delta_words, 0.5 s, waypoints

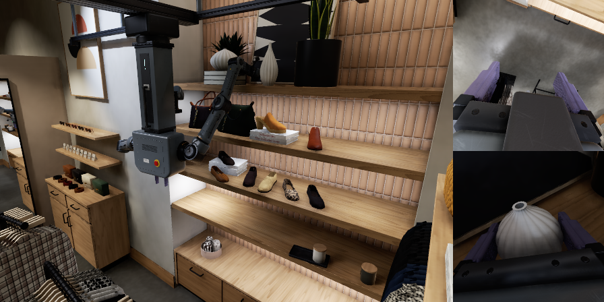R 291 5 1888, 89 26 36, 38 1 -93, 94. L -549 879 2112, 0 100 0, 85 0 -53, 94. Base. Camera 1131, 0 27 96, 100 0 0

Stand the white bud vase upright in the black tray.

R left 1 down 8 away 1 B500500500
